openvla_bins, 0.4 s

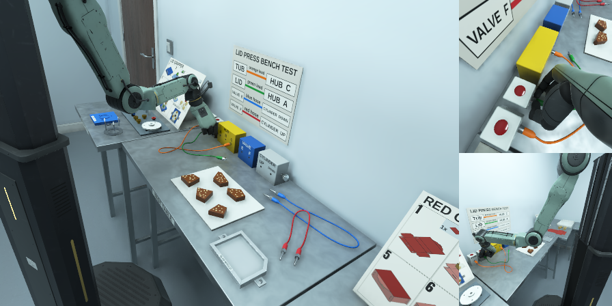R -93 -108 1425, 3 50 87, 51 74 -44, 0, tips 20 42 129, 24 67 132, 8 54 76, -14 51 67. Base. Camera 641, 8 -87 -49

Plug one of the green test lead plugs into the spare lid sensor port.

128 130 129 128 128 128 0 128 128 128 128 128 128 128 128 128 128 128 128 128 128 128
